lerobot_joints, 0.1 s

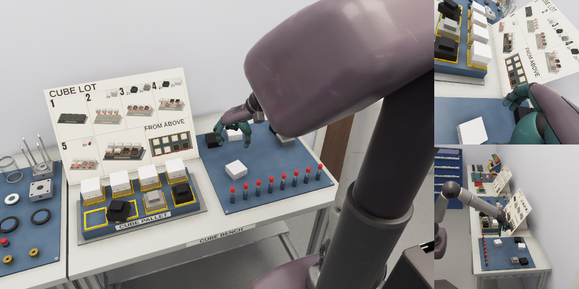R joints 29 29 31 97 26 41 -78, 557 56 915, 0 0 -100, 56 83 -1, 61, tips 15 9 124, 24 85 125, 6 85 125, -10 40 66, -21 39 59. Torso joints 586. Base. Camera -199 336 1602, 72 -22 -65, -31 -95 -2
{"j1.pos": 29.4, "j2.pos": 29.2, "j3.pos": 30.9, "j4.pos": 97.1, "j5.pos": 26.3, "j6.pos": 40.8, "j7.pos": -77.8, "grip.pos": 63, "thumb_x.pos": 15.0, "thumb_y.pos": 8.9, "thumb_z.pos": 124.3, "index_x.pos": 23.5, "index_y.pos": 84.5, "index_z.pos": 125.2, "middle_x.pos": 6.3, "middle_y.pos": 84.8, "middle_z.pos": 125.4, "ring_x.pos": -9.7, "ring_y.pos": 40.2, "ring_z.pos": 66.2, "little_x.pos": -21.2, "little_y.pos": 39.4, "little_z.pos": 59.3, "t1.pos": 585.7, "forward.pos": 0.0, "left.pos": 0.0, "turn_left.pos": 0.0}

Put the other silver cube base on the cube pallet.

{"j1.pos": 35.4, "j2.pos": 37.7, "j3.pos": 31.0, "j4.pos": 85.1, "j5.pos": 21.5, "j6.pos": 55.5, "j7.pos": -89.9, "grip.pos": 65, "thumb_x.pos": 15.0, "thumb_y.pos": 8.9, "thumb_z.pos": 124.3, "index_x.pos": 23.5, "index_y.pos": 85.1, "index_z.pos": 125.2, "middle_x.pos": 6.3, "middle_y.pos": 84.7, "middle_z.pos": 125.4, "ring_x.pos": -9.8, "ring_y.pos": 40.2, "ring_z.pos": 66.3, "little_x.pos": -21.0, "little_y.pos": 39.3, "little_z.pos": 59.5, "t1.pos": 585.7, "forward.pos": -0.1, "left.pos": -0.2, "turn_left.pos": 0.0}
